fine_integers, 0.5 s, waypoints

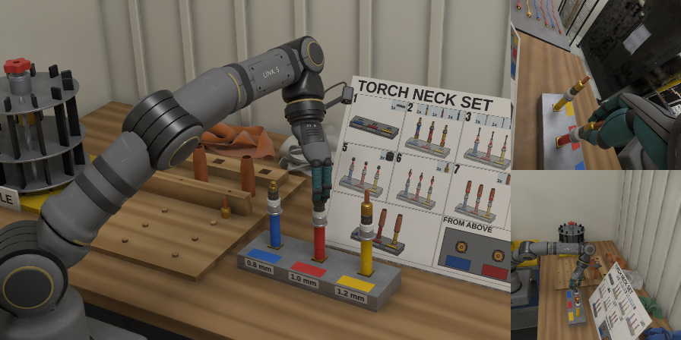R 454 -246 152, 0 0 -100, -81 -58 0, 11, tips 13 28 104, 17 51 105, 4 51 105. Base. Camera -610 -789 792, 76 47 -45, 51 -86 -5
45390,-24638,15202,27908,-14385,42,1075,1277,2763,10426,1747,5136,10475,365,5060,10507,0,0,0

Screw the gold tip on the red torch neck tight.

44527,-24240,15413,30247,-4741,4906,1846,1288,2286,10444,1758,5602,10490,356,5533,10521,16,14,-1
